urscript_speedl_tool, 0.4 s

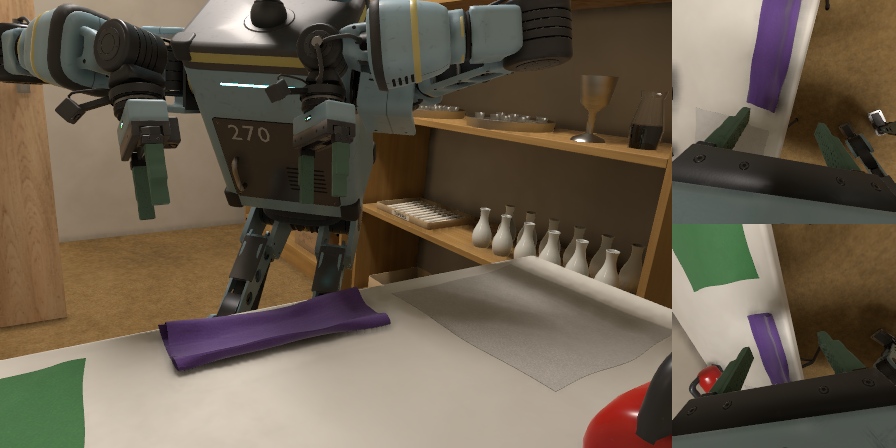R -230 176 648, 22 90 -37, -46 44 78, 91. L -12 170 733, 4 93 -36, -48 33 81, 91. Camera 1064, 1 28 96, 100 -5 0

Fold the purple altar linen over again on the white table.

halt
